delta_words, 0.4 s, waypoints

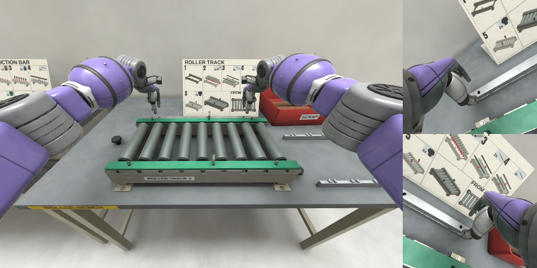R 211 302 575, 0 100 0, -1 0 100, 26, tips 15 18 124, 15 75 125, 6 43 74, -10 40 66. L -209 302 571, 0 100 0, 0 0 -100, 26, tips 14 -18 124, 15 -76 125, 6 -43 75, -10 -40 66. Base. Head 0 39. Camera 1202, 0 63 78, 100 0 0

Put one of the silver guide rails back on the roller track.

R right 1 down 56 near 1 tipaway 0 close 1t500500500i500501500m500500499r500500499 L right 1 down 57 near 1 tipaway 0 open 1t500500500i500500500m500500499r500499499 B500500500
